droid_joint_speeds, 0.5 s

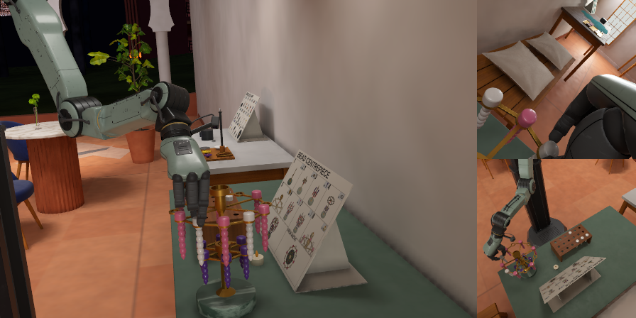R joints 48 23 82 -22 -74 36, 470 -524 264, 1 -3 -100, 10 -99 3, 11, tips 19 33 149, 21 73 151, 8 53 78, -13 51 69. Torso joints 819. Camera 400 -1418 594, 17 96 -23, 98 -19 -5

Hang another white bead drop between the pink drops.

[0.00, 0.00, 0.00, 0.00, 0.00, 0.00, 0.78, 0.001, -0.020, -0.001, -0.003, 0.025, -0.002, 0.000, 0.002, 0.010, 0.000, -0.004, 0.014, 0.000]
